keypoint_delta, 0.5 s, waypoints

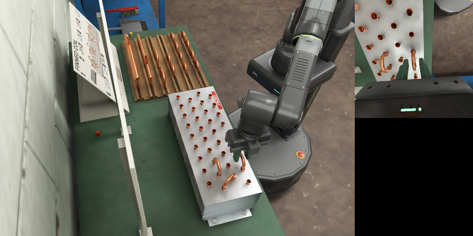R 198 770 473, 0 100 0, 97 0 25, 26. Base. Camera 926, 1 78 62, 100 -1 0

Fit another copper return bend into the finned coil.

R496471519500500501500501501 B500500500
